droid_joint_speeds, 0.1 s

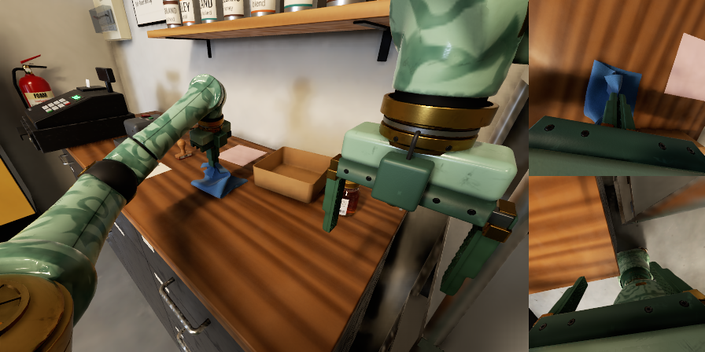R joints 141 -1 -91 84 -90 112 -131, 404 80 1089, 0 0 -100, 0 -100 0, 110. L joints 84 63 -38 74 116 -147 -29, 542 579 983, 11 22 -97, 99 10 13, 3. Torso joints 211. Camera 192 61 1270, 65 58 -49, 67 -75 0

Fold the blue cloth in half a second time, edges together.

[-0.01, 0.00, -0.01, -0.01, 0.00, 0.00, -0.01, 0.00, -0.25, 0.55, 0.03, 0.69, 0.45, 0.08, 0.26, 1.00, 0.001]
